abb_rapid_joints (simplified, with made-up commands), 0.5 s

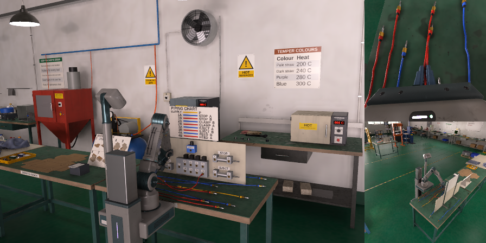R joints -1 25 17 120 38 39 -115, 447 224 878, -10 49 -87, 98 20 0, 5. Torso joints 455. Base. Camera -1316 -1062 1625, 85 50 -16, 50 -87 -3
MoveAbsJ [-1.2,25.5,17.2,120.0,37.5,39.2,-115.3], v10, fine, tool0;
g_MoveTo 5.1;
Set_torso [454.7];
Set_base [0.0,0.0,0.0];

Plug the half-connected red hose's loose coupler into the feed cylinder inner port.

MoveAbsJ [0.6,27.5,19.7,125.0,39.9,33.9,-121.6], v100, fine, tool0;
g_MoveTo 0.0;
Set_base [-0.1,0.0,0.0];
